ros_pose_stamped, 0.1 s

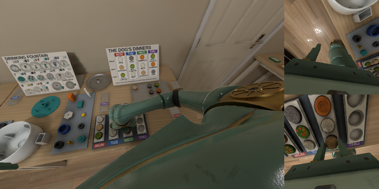R 286 -55 63, -1 1 -100, -39 -92 0, 39. L 349 432 160, 0 0 -100, 40 -91 0, 69. Base. Camera 94 -40 637, 50 -32 -80, -54 -84 0
right_pose: {position: {x: 0.2857, y: -0.0549, z: 0.0626}, orientation: {x: -0.980, y: 0.200, z: 0.006, w: 0.003}}
right_gripper: {position: 0.0392}
left_pose: {position: {x: 0.3486, y: 0.4320, z: 0.1604}, orientation: {x: 0.978, y: 0.206, z: 0.002, w: 0.001}}
left_gripper: {position: 0.0688}
base: {forward: 0.0000, left: 0.0000, turn_left: 0.000}

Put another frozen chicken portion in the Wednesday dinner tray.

right_pose: {position: {x: 0.2856, y: -0.0552, z: 0.0506}, orientation: {x: -0.980, y: 0.200, z: 0.006, w: 0.003}}
right_gripper: {position: 0.0351}
